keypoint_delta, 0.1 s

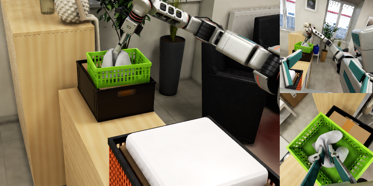R -82 563 1491, -43 90 13, 28 0 96, 13. L 505 333 860, -34 7 94, 94 0 34, 144. Camera 1662, 2 47 88, 100 -4 0

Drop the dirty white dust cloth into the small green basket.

R501508500501500505499500495 L500500500
